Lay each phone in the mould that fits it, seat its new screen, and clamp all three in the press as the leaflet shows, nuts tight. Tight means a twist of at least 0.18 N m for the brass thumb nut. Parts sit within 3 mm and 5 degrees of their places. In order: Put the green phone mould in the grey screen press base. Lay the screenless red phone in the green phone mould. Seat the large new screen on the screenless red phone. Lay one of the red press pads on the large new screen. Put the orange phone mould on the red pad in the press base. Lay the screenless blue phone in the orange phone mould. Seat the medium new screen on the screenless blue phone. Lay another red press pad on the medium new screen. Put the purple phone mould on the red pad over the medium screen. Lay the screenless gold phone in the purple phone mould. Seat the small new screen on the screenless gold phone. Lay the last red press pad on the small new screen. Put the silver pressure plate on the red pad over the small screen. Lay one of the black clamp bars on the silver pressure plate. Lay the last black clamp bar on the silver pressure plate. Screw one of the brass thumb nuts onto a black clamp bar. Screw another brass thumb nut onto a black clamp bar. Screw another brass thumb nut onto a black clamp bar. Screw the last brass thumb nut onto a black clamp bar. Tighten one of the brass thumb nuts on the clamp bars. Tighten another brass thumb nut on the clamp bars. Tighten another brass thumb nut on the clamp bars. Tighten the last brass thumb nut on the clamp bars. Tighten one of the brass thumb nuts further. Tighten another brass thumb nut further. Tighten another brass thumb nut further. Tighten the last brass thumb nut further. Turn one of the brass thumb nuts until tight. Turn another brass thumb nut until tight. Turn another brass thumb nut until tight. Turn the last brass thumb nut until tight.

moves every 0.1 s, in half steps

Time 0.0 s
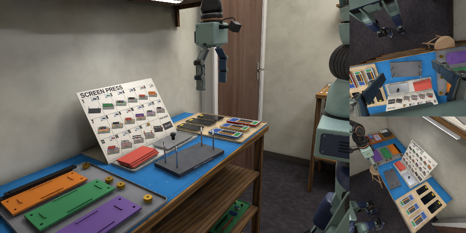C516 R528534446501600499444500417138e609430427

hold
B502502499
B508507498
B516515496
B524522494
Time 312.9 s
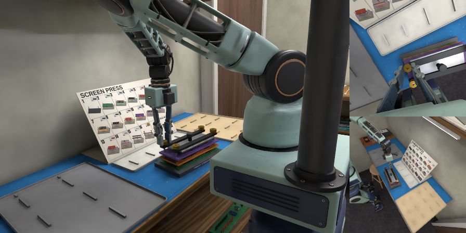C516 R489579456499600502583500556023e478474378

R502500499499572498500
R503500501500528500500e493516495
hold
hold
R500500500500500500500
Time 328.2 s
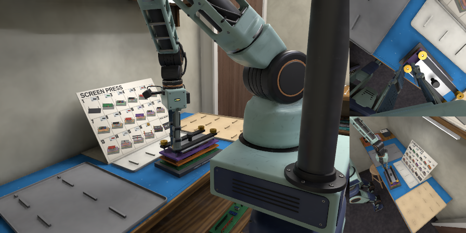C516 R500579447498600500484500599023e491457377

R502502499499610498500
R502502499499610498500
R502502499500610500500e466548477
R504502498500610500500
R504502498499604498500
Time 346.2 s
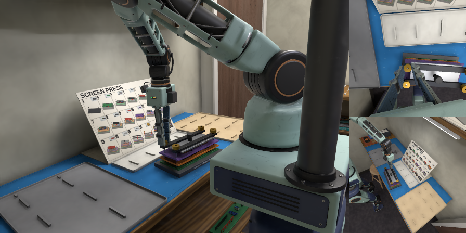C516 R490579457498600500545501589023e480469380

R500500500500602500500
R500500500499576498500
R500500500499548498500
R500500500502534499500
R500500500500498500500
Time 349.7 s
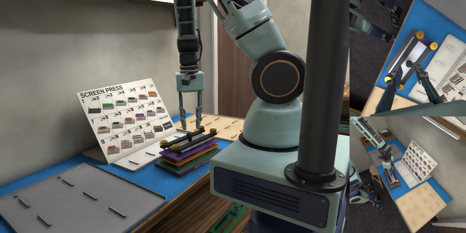C516 R514571473500600498402500482037e512442405

R557498529502388499500
R553500525502388499500e545490536
R548502525499388498500
R548504525499388498500
R545506522500388500500
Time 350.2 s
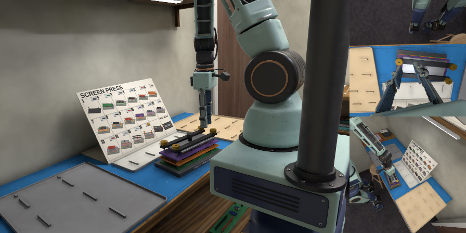C516 R527571480501600499467500406037e525439415

R536508518500388500500
R527514513502386499500
R521520510502386499500e521504525
R514522506500388500500e518506522
R506520504500388500500
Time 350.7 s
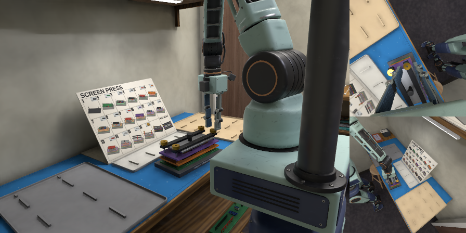C516 R533576481501600501566500425037e533440423

R504516503502396499500
R503514501502404499500
R500510500500432500463e525500514
R500506500500468500500
hold
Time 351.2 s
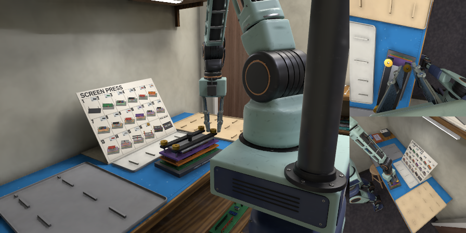C516 R534579480501600502597500476028e539440427

hold
hold
hold
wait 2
R501500497500546500500
R501500497500592500500
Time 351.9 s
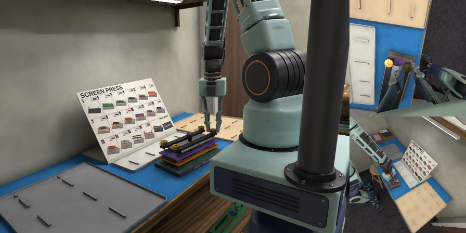C516 R534579480501600502594500465023e538440426

R501500497498610501500
R501500497498612501500
R501500497500612500500
R501500497499610498500e462508492
R501500497498612501500
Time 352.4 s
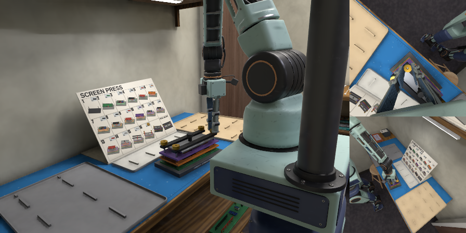C516 R533579482502600501519500402023e531441425

R501500497500610500500
R501500497499610498500
R501500497497610499500e457514495
R501500497498610501500
R501500497500610500500
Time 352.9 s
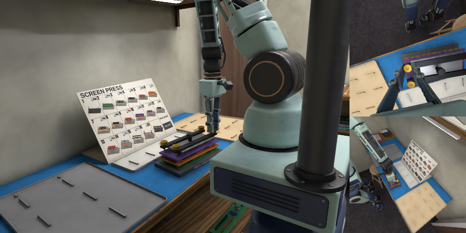C516 R533579484501600499426500433023e521444423

R501500497499610498500
R501500497497610499500e453522495
R501500497498610501500
R501500497500610500500e452526493
R501500497500610500500
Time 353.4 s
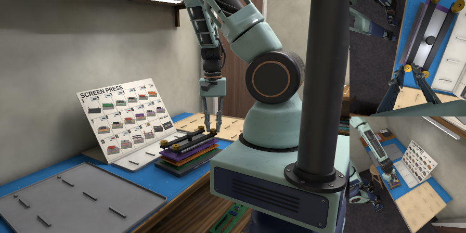C516 R535579484499600498402500518023e510450422

R501500497499610498500
R501500497499610498500e450534494
R501500497500612500500
R501500497500610500500e453540495
R501500497500610500500
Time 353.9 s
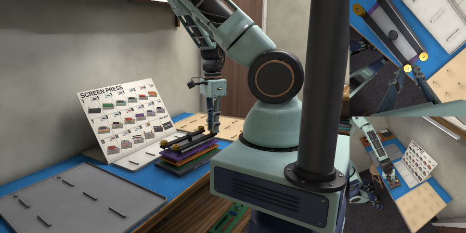C516 R536579483498600500465499594023e498458420

R501500497499610498500
R499500498497610499500
R499500498500610500500e460544496
R499502498500610500500
R499502498499612498500
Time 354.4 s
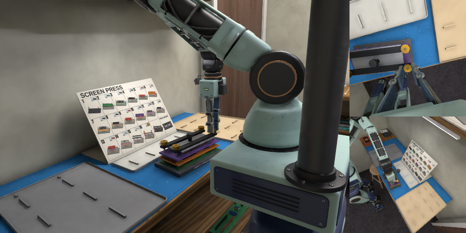C516 R536579481498600502569500572023e488468419

R499502498499610498500e467546496
R499502498500610500500
R499502498500604500500
R499502498498576501500e482530500
R499502498498548501500
